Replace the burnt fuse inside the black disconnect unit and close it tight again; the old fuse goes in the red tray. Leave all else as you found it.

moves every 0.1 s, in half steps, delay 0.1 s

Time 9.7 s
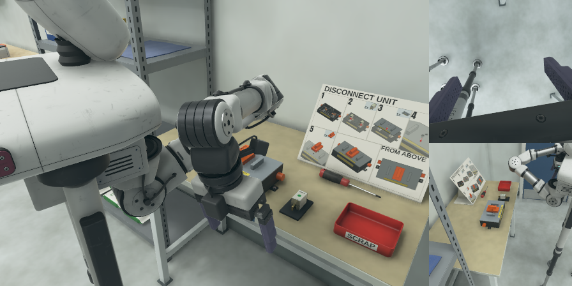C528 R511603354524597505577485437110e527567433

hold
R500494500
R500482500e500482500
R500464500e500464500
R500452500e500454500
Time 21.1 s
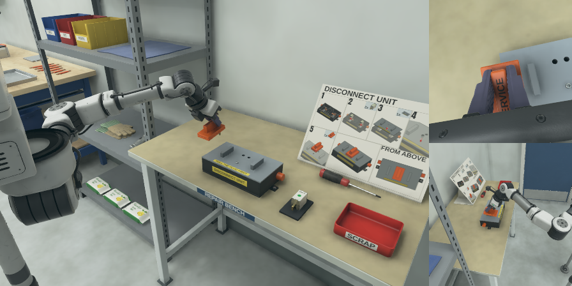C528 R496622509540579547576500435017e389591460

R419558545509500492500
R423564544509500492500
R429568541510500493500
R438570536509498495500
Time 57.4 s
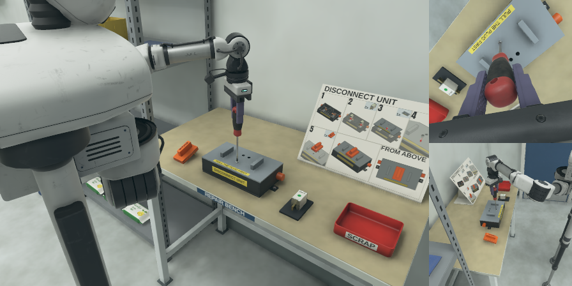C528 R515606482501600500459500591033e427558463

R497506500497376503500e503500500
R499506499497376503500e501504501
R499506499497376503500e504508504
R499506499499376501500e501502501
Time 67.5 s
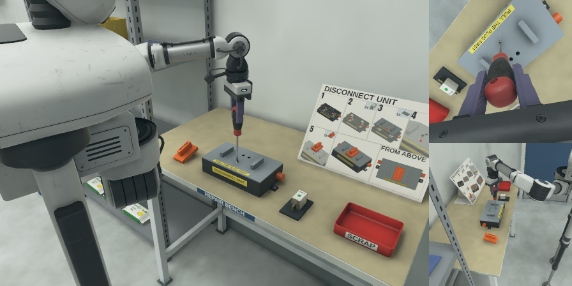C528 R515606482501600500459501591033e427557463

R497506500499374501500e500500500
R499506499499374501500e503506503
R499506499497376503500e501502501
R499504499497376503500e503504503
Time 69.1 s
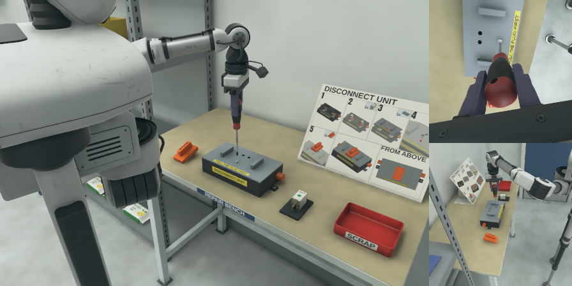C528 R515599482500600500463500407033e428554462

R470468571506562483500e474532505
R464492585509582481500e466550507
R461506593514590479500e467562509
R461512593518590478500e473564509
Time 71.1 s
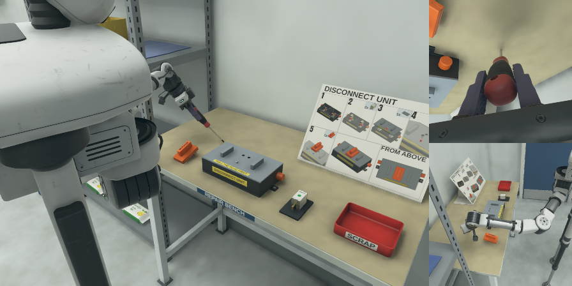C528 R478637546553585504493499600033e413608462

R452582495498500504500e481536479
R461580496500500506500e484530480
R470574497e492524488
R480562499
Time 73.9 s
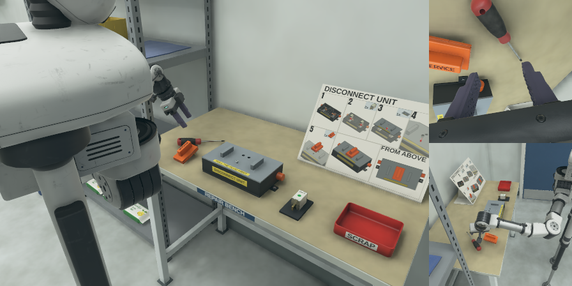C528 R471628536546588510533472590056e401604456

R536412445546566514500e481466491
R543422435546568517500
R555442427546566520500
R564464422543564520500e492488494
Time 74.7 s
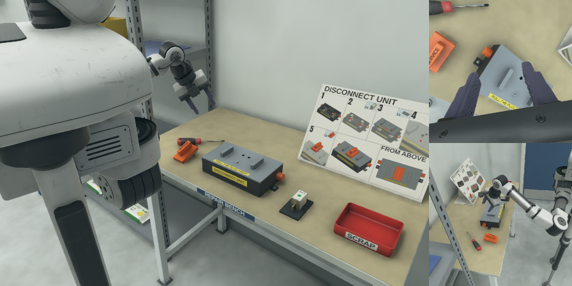C528 R493609507539588528591458503056e399597454

R572534422526542519500e522496518
R572536422526542519500e528488521
R572534422526540519500
R574534421525540518500
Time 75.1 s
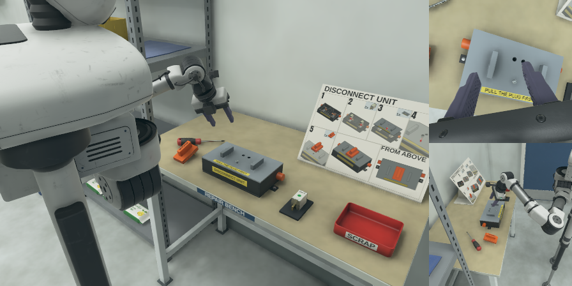C528 R507614492536587533592472472056e403595458

R571534426525540518500
R565530432523536516500
R552524444518530513500
R538518459514522509500
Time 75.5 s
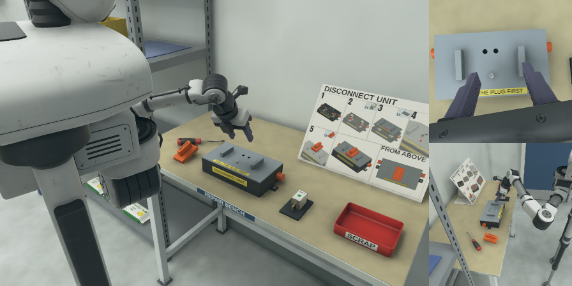C528 R523622475535585540580494441056e416591466

R522510477508512506500e526486511
R510504490e511492506
R503500497500502500500e500494500
Re496496498
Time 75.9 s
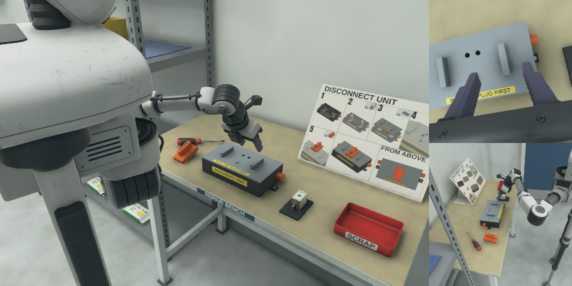C528 R527624470535584541576500435056e420589467

hold
hold
R505516506
R511530515
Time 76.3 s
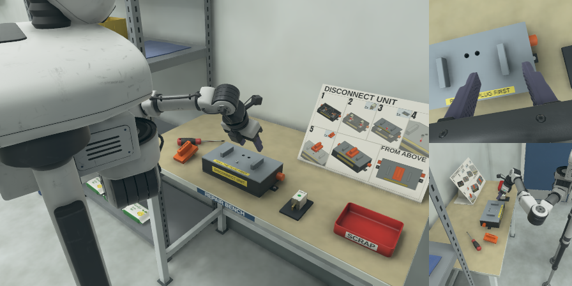C528 R527624470536584541575500434056e419589467

R516548520
R522558523
R520562522
R516560520
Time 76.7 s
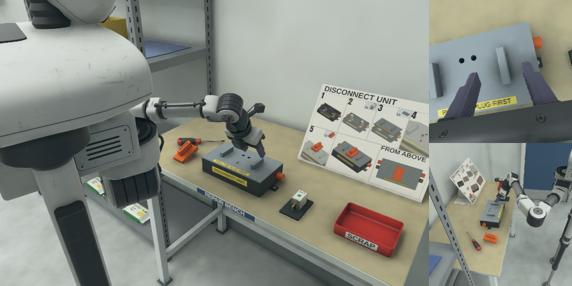C528 R530633474535584541575500434056e422594468

R512548513
R507534507
R503516503
hold
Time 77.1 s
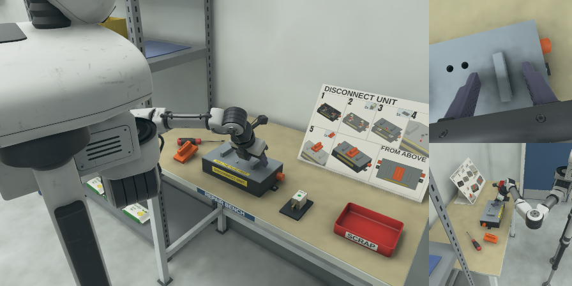C528 R533643477536584541575500434056e423599468

hold
R500500500500500500460
R500500500500500500460
R500500500500500500460
hold
R500500500500500500460
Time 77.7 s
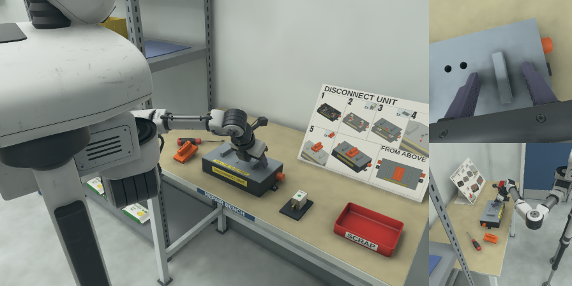C528 R533644477536584541575500434050e423600468

R500500500500500500464
hold
hold
hold
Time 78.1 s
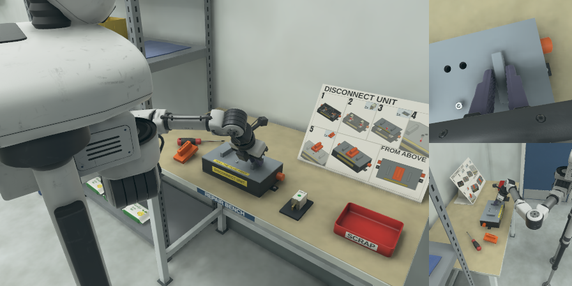C528 R533644477536584541575500434013e423600468

hold
R499498501
R499490501
R499480501
R499484501
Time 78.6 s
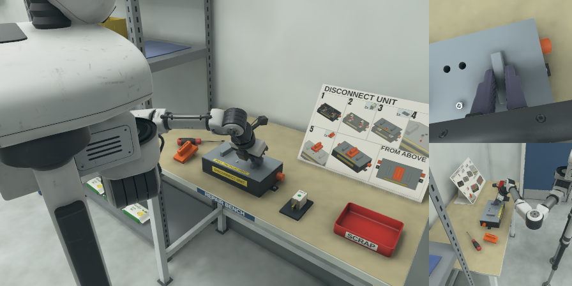C528 R533643477536584540575500434013e423599468

R500492500
R500498500
hold
R500496500
R500480500
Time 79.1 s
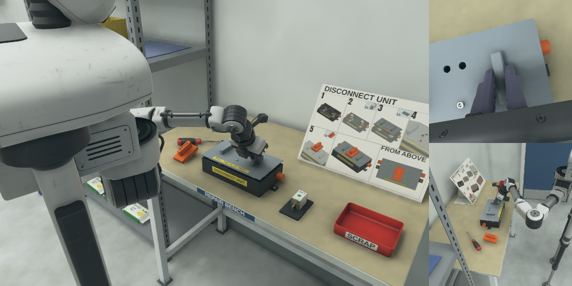C528 R533641477536584540575500434013e423598468

R501462504
R512452524
R526456549
R540476575
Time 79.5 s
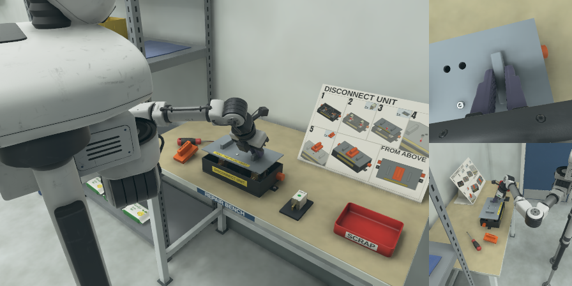C528 R534635479536584541575500434013e424595469

R546494591
R547500598501498499500
R549502599
R549502599e555498512
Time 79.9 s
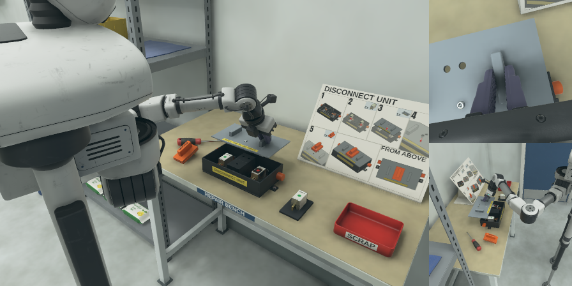C528 R543633497535584540575500434013e433594471

R550502598e559496511
R550502598e566494510
R550506598e569496507
R546518591e565504502
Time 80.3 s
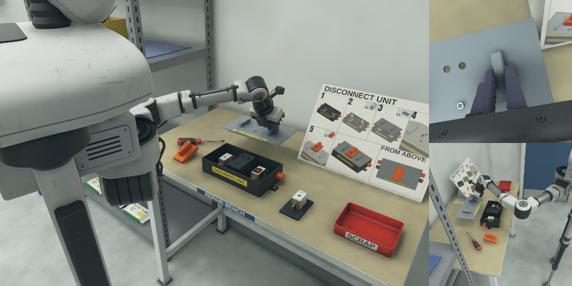C528 R554634518535585540576500435013e446594474

R538532579504500499500e561516501
R525554550e540526499
R510574523e520536498
R501578507e502538496
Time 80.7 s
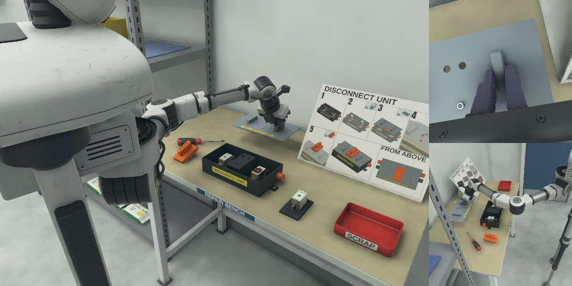C528 R562641534536584541575500434013e458597474

R499570501500500500500e502536496
R499552501e502528496
R500534500e503518497
R500516500e501506499
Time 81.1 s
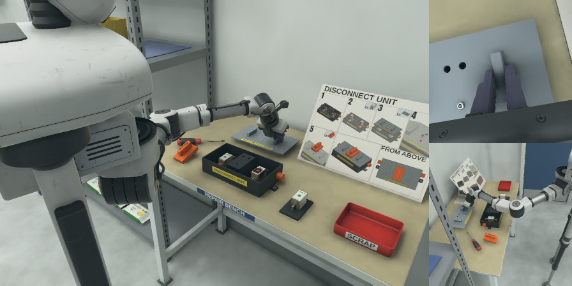C528 R562656534536584541575500434013e459604473

Re500498500
hold
hold
R500500500500500500533
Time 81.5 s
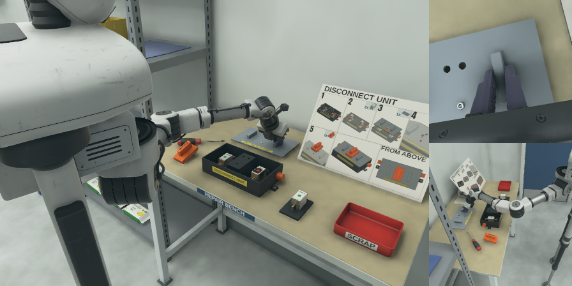C528 R562658534535584541575500434013e459605473

hold
hold
hold
hold
hold
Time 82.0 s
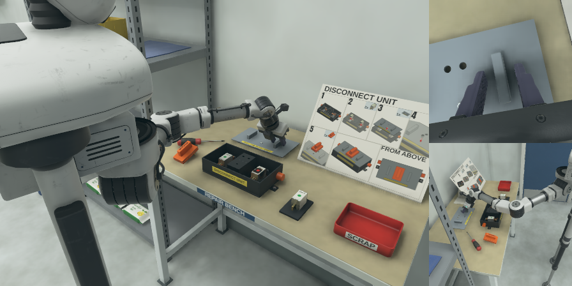C528 R562658535535584541575500434045e459605473

R499498499
R496484496
R493466493
R486448483
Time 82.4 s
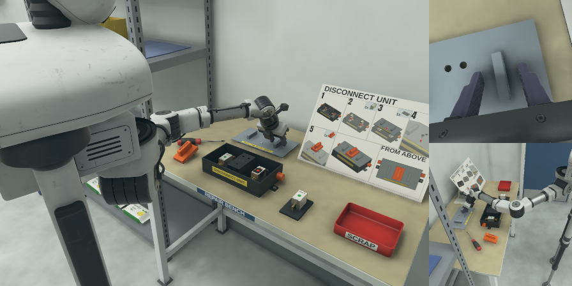C528 R562656534536584541575500434046e458603473

R477438472
R463440458
R450454443499500501500e436476499
R440466433e427482494
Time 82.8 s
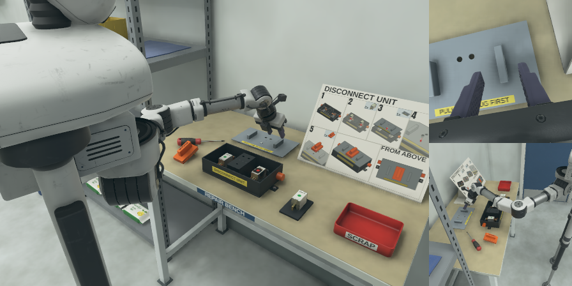C528 R556644527536584541575500434046e447598474

R435474427497500503500e423486490
R435478424e428488487
R435478424497500503500
R435478424
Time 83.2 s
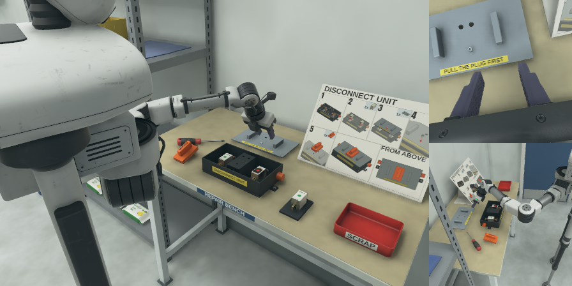C528 R542637512535584541576500435046e432596471

R432478424
R433478425497500503500
R435480427e434486474
R443482433
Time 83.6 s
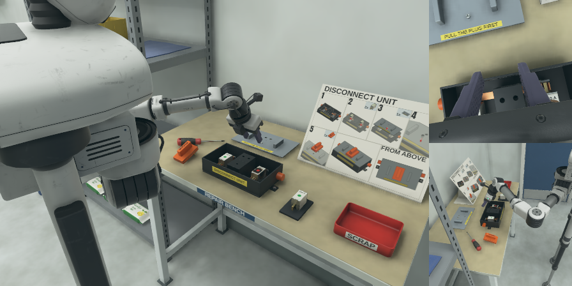C528 R530633498534585540576500435046e421595467

R450484443
R462488456497500503500
R474492469
R488496484
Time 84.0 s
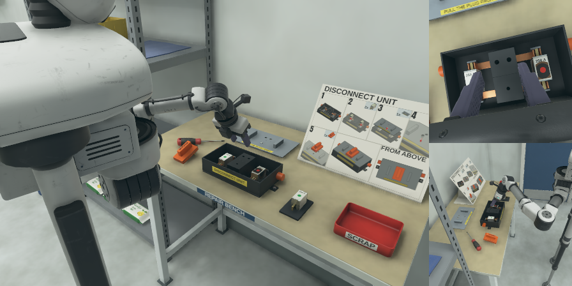C528 R519629486534585540576500435046e410593462

hold
hold
hold
R513512493
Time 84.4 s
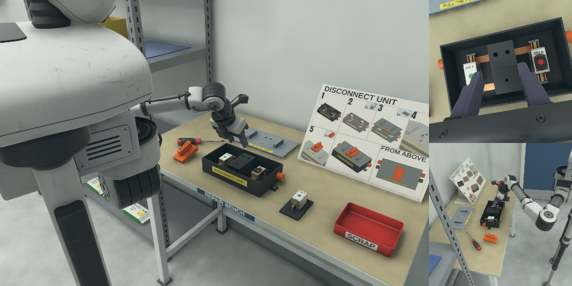C528 R518628484533586539576500435046e409592462

R527524485
R543540476
R555550471
R559562470
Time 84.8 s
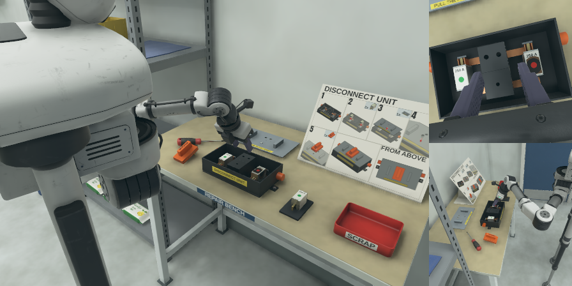C528 R523633481533586539576500435046e414594464

R555568474
R536568486
R517564495
R506552500
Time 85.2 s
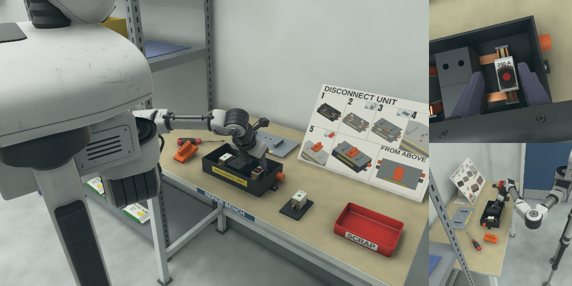C528 R534647476533586539576500435046e425601469

R501538501
R501520501
hold
R500500500
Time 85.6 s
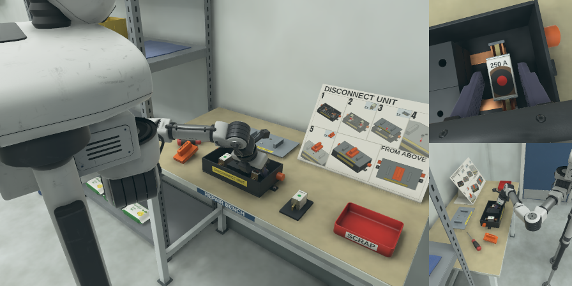C528 R535655476533586539576500435046e426605468

hold
R500500500500500500460
R500500500500500500460
R500500500500500500460
hold
R500500500500500500460
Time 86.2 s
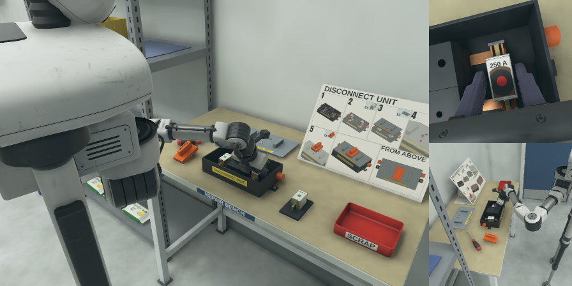C528 R535655475534586539575500434028e426605468

R497500503
R497498503
R497488503
R497474503
R497448503
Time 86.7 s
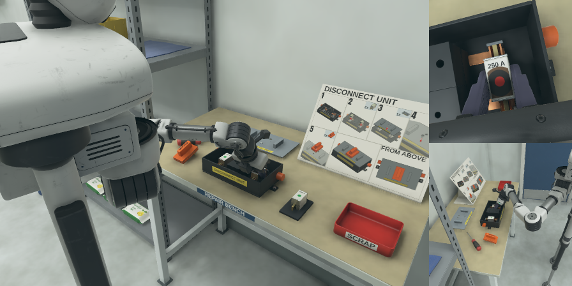C528 R535655475534586538575500434027e426605468

R500424500
R513422485
R534432466
R557456444
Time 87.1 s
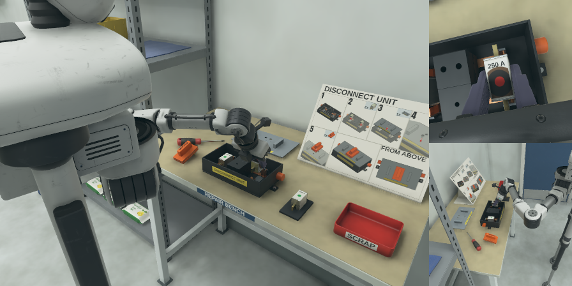C528 R535643475534586539576500435027e428599470

R573478429500498500500
R581492422e617486517
R582494421e620486509
R582496421e619488502
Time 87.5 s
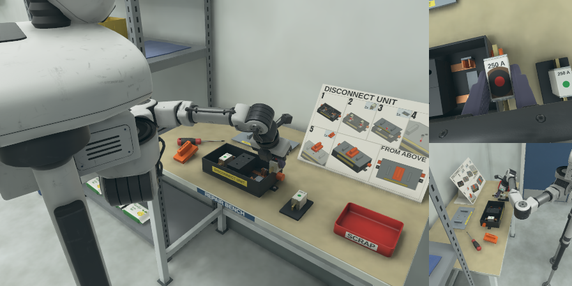C528 R550636461533586539576500435027e448595474

R582500421499498499500
R582504421
R582506421501498499500
R581512419501498499500
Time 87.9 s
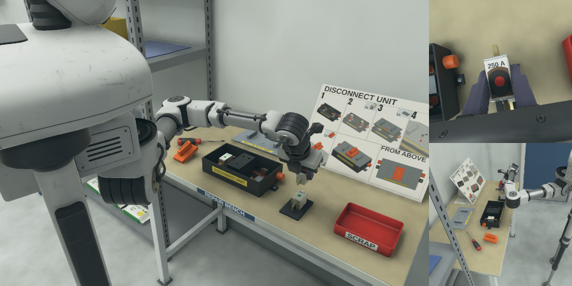C528 R569637442533586539577500436027e480593471

R581514422
R581518422499498499500
R579520424
R573520429e585500448
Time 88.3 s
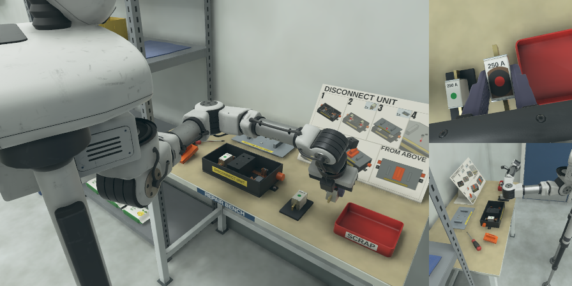C528 R586641426532586540578500438027e502595461

R565518437500500500500e571502450
R548510452e554504458
R532506467e535504470
R515504484e516504485
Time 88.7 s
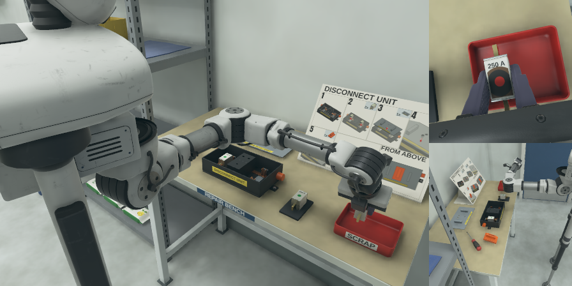C528 R598644414531586540579501438027e513595453

Re504502496
R500500500
hold
R501500501
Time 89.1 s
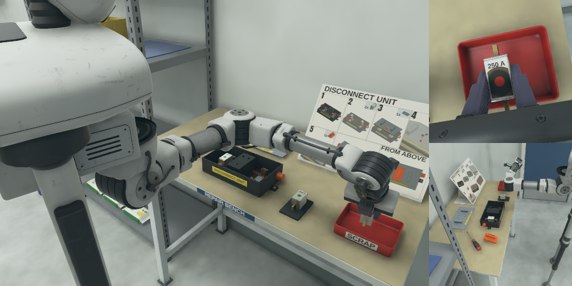C528 R599645412532586540578500438027e515596451

R508512506500502500500
R517528512500504500500
R514544509500504500500
R506554503
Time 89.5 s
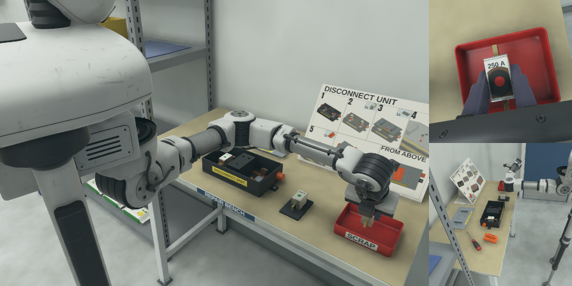C528 R601648414532586540578500437027e515597451

R501548501
R499536501
R500518500
hold
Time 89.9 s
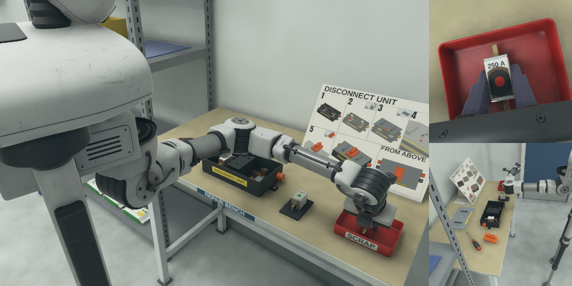C528 R602658414533586539577500436027e515603450

hold
R500504500500500500520
hold
hold
hold
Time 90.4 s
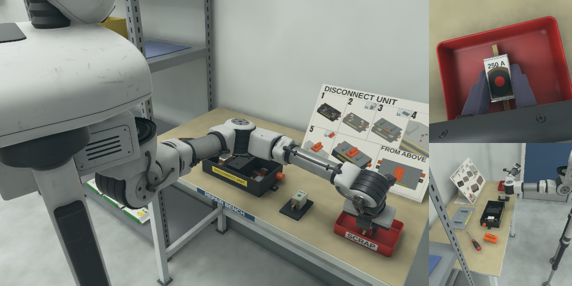C528 R602658414533586540577500436033e515603450

hold
hold
R499488499e501486501
R497470497
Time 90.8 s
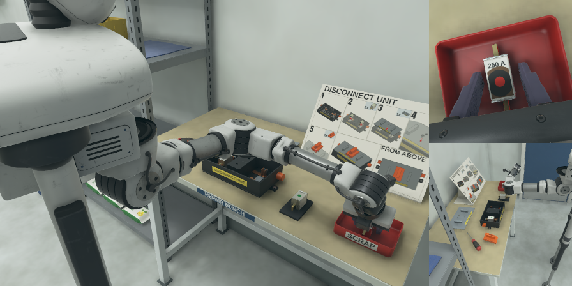C528 R602658414533586540577500436047e515602450

R493448498
R486428502
R466428513
R438448533499500501500
